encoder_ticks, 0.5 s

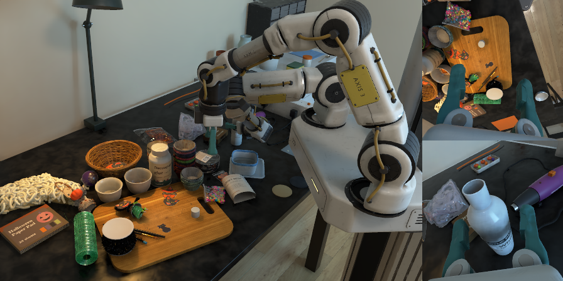R joints 1 91 -37 122 37 -59 -129, 247 -545 849, 29 -89 -34, -95 -31 0, 72. L joints -34 24 3 102 -2 54 38, 397 -70 1057, 0 0 -100, 0 100 0, 72. Torso joints 724. Camera 485 818 1598, -8 -85 -52, -100 8 4
2058,3079,1632,3431,2470,1381,584,72,1667,2322,2087,3204,2028,2666,2477,72,724

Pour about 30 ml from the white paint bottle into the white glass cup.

2074,3076,1633,3421,2461,1380,575,34,1667,2323,2087,3204,2028,2667,2477,72,724
